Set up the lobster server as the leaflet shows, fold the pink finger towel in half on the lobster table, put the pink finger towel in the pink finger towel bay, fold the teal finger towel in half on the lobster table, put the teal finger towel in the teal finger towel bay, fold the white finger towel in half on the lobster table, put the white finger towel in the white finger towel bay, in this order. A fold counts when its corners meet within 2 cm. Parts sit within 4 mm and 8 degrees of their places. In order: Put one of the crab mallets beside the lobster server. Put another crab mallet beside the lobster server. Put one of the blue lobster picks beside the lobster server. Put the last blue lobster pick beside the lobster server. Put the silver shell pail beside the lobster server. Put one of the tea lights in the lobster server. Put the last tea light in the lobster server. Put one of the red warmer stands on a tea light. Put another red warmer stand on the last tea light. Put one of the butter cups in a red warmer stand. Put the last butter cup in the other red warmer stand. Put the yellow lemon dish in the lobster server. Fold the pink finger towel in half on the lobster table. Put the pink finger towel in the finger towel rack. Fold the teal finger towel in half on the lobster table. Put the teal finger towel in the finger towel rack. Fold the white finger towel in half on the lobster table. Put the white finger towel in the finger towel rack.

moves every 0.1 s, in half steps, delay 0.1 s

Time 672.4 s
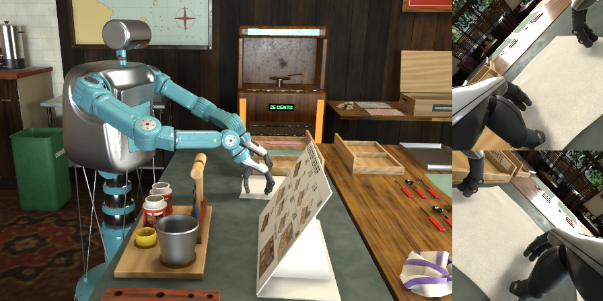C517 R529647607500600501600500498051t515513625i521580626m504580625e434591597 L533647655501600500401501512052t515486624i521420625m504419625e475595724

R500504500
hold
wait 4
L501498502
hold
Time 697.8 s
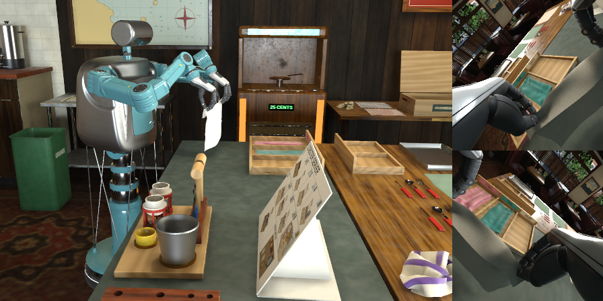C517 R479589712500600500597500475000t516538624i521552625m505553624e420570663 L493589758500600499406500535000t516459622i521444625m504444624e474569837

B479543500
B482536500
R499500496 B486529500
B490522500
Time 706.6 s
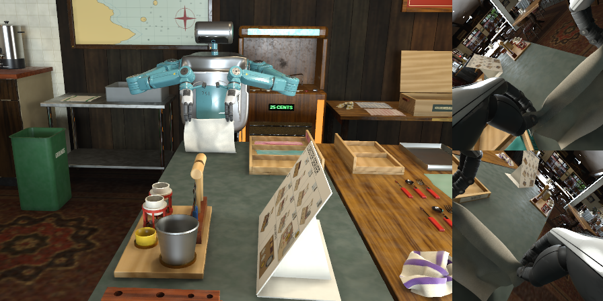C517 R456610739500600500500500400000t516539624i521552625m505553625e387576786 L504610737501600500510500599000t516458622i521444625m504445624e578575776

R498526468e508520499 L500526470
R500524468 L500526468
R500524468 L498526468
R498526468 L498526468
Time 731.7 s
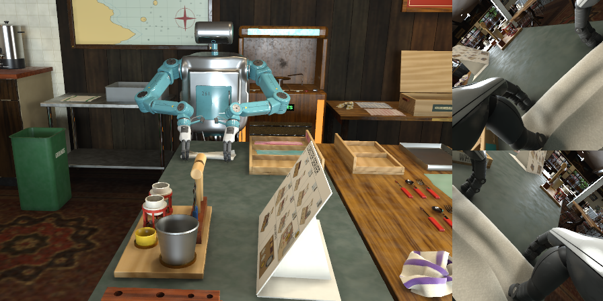C517 R455649722501600501500501400058t515509624i520582625m505582625e396597790 L503649717500600501510499599058t514491624i521418625m504418625e568596780

R498508500 L502506500m500499500
Rt500504500 Lt501495500
Rt500504500
Lt501495500
hold
Lt501495501
R496508496t500507500i500494501m500494500 L502506494t501493500i500506500m500505500
R495508490t500512500i500489501m500488500 L501506488498500500500t500488500i500511500m500511500
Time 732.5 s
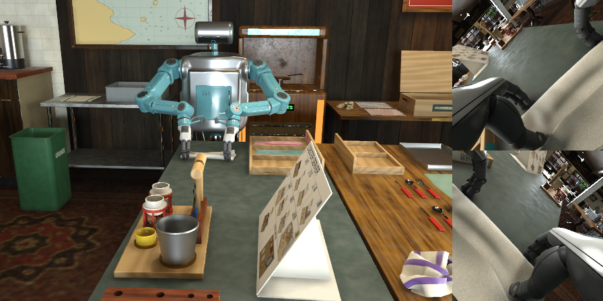C517 R455648722500600501500501400056t515511624i521582625m504582626e396597790 L503648718500600501510499599057t515489625i521418625m504418625e568596780

R495508484500502500500t500512500i500488500m500488500 L501506482t500500499i500512500m500512500
R495508482498500500500t500501500m500491500 L501506480t500501500i500511500m500512500
R495510484498500500500t500506499i500497499m500500499 L501506482t501494500i500501500m500499500
R495508486t501513498i499495499m500499499 L501506486t501485499i500501499m500498499
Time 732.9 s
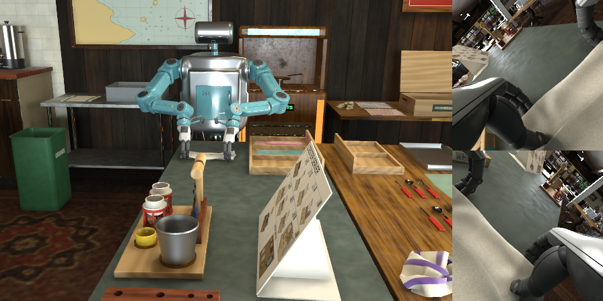C517 R455648720500600501500501400041t515513625i521569625m504570626e397597790 L503649715500600501510499599045t515492624i521432625m504432625e567595779

Rt500501500i500499500m500497500 L501506490t501478498i500504499m500500499
R497506492t500503500m500498500 Lt501479497i500507498m500503499
Rt500509499i500496499m500496499 Lt500501500i500499501m500500501
Rt500516498i500491498m500495499 Li500499501m500503501
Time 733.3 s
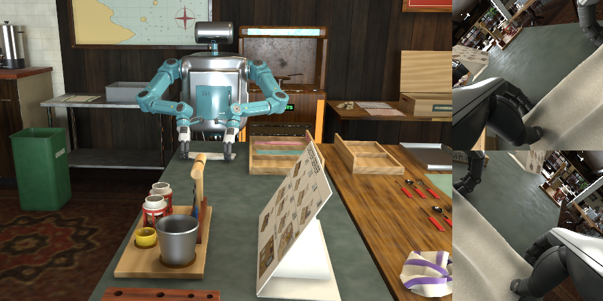C517 R454648718501600501500501400038t516515624i521568625m504568625e398597789 L503649713500600501510499599026t515474623i521436624m504431624e567595779

Rt501518497i499491498m500495499
Rt501515497i500493498m500496499 Lt500500501m500499500
Rt501511498i500494499m500496499 Lt501492499i500504499m500500499
Rm500496500 Lt501486498i500508498m500503499
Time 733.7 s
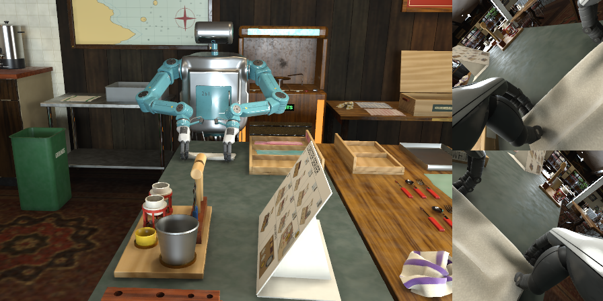C517 R454649718500600501500501400013t516532622i521557622m504562624e398597789 L503648713500600500510500599030t515477624i521434625m504431625e567595779

Rt500505499i500496500m500496500 Lt501485497i500508498
Rt500503500m500496500 Lt501488497i500506498m500504499
Rt499500501i500499501 Lt501491498i500505499m500504499
Rt499497502i500501502m500499501
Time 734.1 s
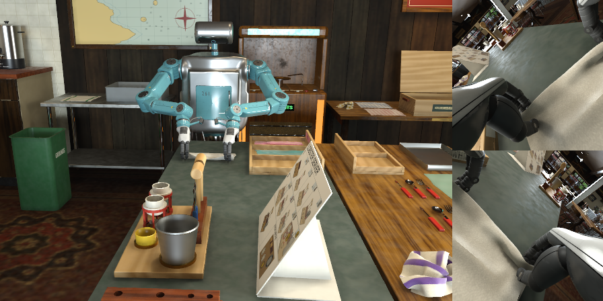C517 R454649718500600501500501400004t516536621i521553623m504557624e398597789 L503649713500600500510500599009t516463621i521443623m504436624e567595779

Rm500499501 Lm500503500
Rt499496501 Lt500501501i500500501
Rt499496501 Lt500503502i500499501m500501501
Rm500499500 Lt499504502m500500501
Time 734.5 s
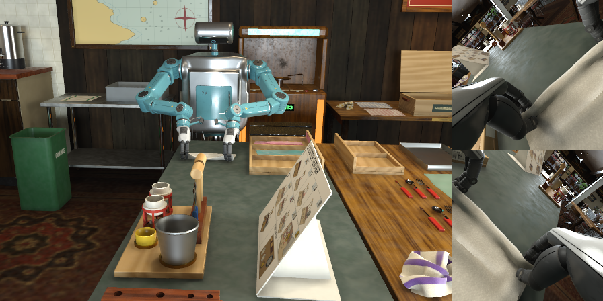C517 R454649718500600500500500400005t516535622i521554624m504556624e398597789 L503649713500600500510500599005t516461621i521445623m504439624e567595779

Rt499496502 Lt499505502i500499501
Rt499495502
Ri500500501 Lt499505502i500499501
Rt499496501 L500504500t499505502
Rt499499500i500498499m500498500 Lt500502501i500501500m500502500
Rt500504499i500494498m500496500 L500504500t500497499i500505498m500503499
R500504502t500510497i499491497m500495499 Lt501491497i499509497m500505499
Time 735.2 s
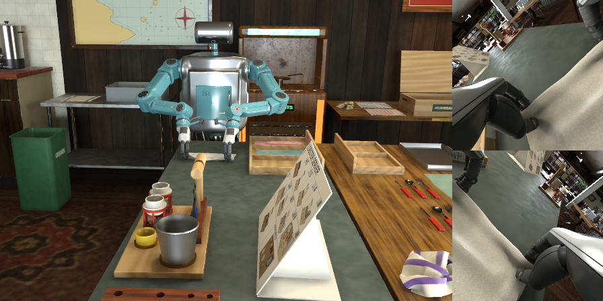C517 R454649718500600500500500400003t516535623i521553624m504554625e398597789 L503649713500600500510500599006t516463623i521444625m504440625e567595779

Rt500511497i499492497m500496498 Lt501491497m500504499
Ri499492497m500496498
Rt501511497i500491497 Lt501491497i500506498m500502499
Rm500496499
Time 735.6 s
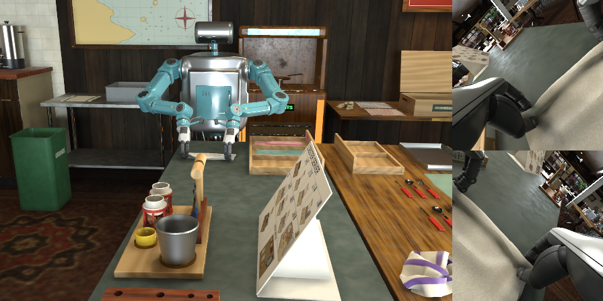C517 R454649718500600500500500400000t516537623i521552625m504552624e398597789 L503649713500600500510500599001t516461622i520447624m504444624e566595779

Li500507498m500502500
Rt500512496i499490496m500495498
L500504498
Lt501490497i500508497m500503499
Rt500513496
R500504500
L500504500i499508497
Ri498489496m501495498 Lt501489496
hold
Ri499489496 Lm500503499
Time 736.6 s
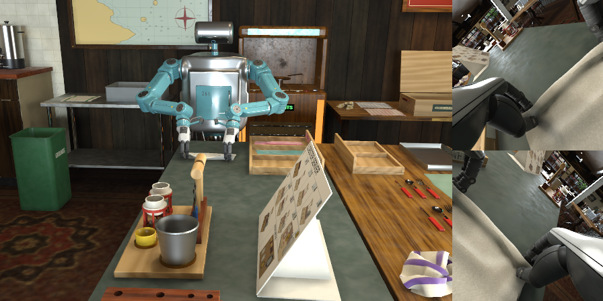C517 R454648718500600500500500400000t516537624i520551625m504550624e398597789 L503649713500600500510500599000t516461623i521447625m504445624e566595779

Rt501514495
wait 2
R500500502 L500498500
R500494502 L500492500
R500484504 L500482502
